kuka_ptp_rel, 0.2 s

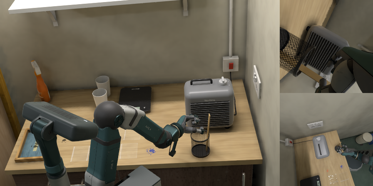R joints 85 12 133 -44 -79, 83 -565 153, -52 -81 -26, 84 -54 4, 23, tips 17 20 106, 17 73 108, 6 43 74. Torso joints 580. Camera -888 495 1344, 65 -50 -57, -67 -74 -11

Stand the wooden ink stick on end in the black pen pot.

PTP_REL {A1 -1.97, A2 -7.85, A3 2.88, A4 5.03, A5 -0.06}
GRIP(27.5)
SET_thumb({thumb_x -1.0, thumb_y -2.7, thumb_z 1.0})
SET_index({index_x -1.1, index_y 2.5, index_z 0.0})
